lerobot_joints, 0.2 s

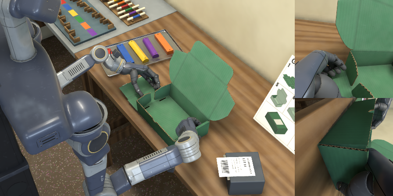R joints -11 6 24 95 50 -73 -124, 511 -141 24, 73 6 -68, -4 100 5, 3, tips 15 37 123, 18 55 123, 5 55 124, -12 55 121, -28 55 109. L joints 77 13 -72 98 59 -62 8, 483 122 63, 2 -77 -64, -100 -2 -1, 60, tips 15 -9 124, 20 -85 126, 4 -84 125, -12 -85 122, -27 -87 109. Torso joints 595. Base. Camera -173 -942 1259, 37 61 -70, 84 -54 -3
{"right_j1.pos": -11.2, "right_j2.pos": 6.2, "right_j3.pos": 24.2, "right_j4.pos": 95.2, "right_j5.pos": 50.0, "right_j6.pos": -73.0, "right_j7.pos": -124.1, "right_grip.pos": 3, "right_thumb_x.pos": 14.9, "right_thumb_y.pos": 36.8, "right_thumb_z.pos": 123.3, "right_index_x.pos": 17.8, "right_index_y.pos": 54.9, "right_index_z.pos": 123.4, "right_middle_x.pos": 4.8, "right_middle_y.pos": 55.2, "right_middle_z.pos": 124.2, "right_ring_x.pos": -12.3, "right_ring_y.pos": 55.2, "right_ring_z.pos": 121.1, "right_little_x.pos": -27.5, "right_little_y.pos": 55.2, "right_little_z.pos": 109.2, "left_j1.pos": 77.3, "left_j2.pos": 13.4, "left_j3.pos": -71.8, "left_j4.pos": 97.8, "left_j5.pos": 59.3, "left_j6.pos": -62.1, "left_j7.pos": 8.2, "left_grip.pos": 63, "left_thumb_x.pos": 15.3, "left_thumb_y.pos": -9.2, "left_thumb_z.pos": 124.4, "left_index_x.pos": 20.4, "left_index_y.pos": -84.5, "left_index_z.pos": 125.9, "left_middle_x.pos": 4.0, "left_middle_y.pos": -84.0, "left_middle_z.pos": 124.8, "left_ring_x.pos": -12.4, "left_ring_y.pos": -84.6, "left_ring_z.pos": 121.7, "left_little_x.pos": -27.1, "left_little_y.pos": -87.0, "left_little_z.pos": 109.3, "t1.pos": 595.1, "forward.pos": 0.0, "left.pos": 0.0, "turn_left.pos": 0.0}

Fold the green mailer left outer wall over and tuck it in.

{"right_j1.pos": -11.3, "right_j2.pos": 5.0, "right_j3.pos": 24.2, "right_j4.pos": 94.0, "right_j5.pos": 51.7, "right_j6.pos": -70.9, "right_j7.pos": -126.8, "right_grip.pos": 0, "right_thumb_x.pos": 20.3, "right_thumb_y.pos": 73.5, "right_thumb_z.pos": 103.4, "right_index_x.pos": 19.5, "right_index_y.pos": 39.6, "right_index_z.pos": 116.5, "right_middle_x.pos": 4.6, "right_middle_y.pos": 45.2, "right_middle_z.pos": 119.0, "right_ring_x.pos": -11.8, "right_ring_y.pos": 50.6, "right_ring_z.pos": 119.6, "right_little_x.pos": -27.2, "right_little_y.pos": 54.5, "right_little_z.pos": 109.0, "left_j1.pos": 81.5, "left_j2.pos": 15.0, "left_j3.pos": -71.4, "left_j4.pos": 97.6, "left_j5.pos": 63.5, "left_j6.pos": -64.6, "left_j7.pos": 6.1, "left_grip.pos": 63, "left_thumb_x.pos": 15.5, "left_thumb_y.pos": -9.2, "left_thumb_z.pos": 124.4, "left_index_x.pos": 20.5, "left_index_y.pos": -84.1, "left_index_z.pos": 125.9, "left_middle_x.pos": 4.0, "left_middle_y.pos": -84.0, "left_middle_z.pos": 124.8, "left_ring_x.pos": -12.4, "left_ring_y.pos": -84.3, "left_ring_z.pos": 121.7, "left_little_x.pos": -27.5, "left_little_y.pos": -86.4, "left_little_z.pos": 109.3, "t1.pos": 592.9, "forward.pos": 0.2, "left.pos": 0.1, "turn_left.pos": 0.0}
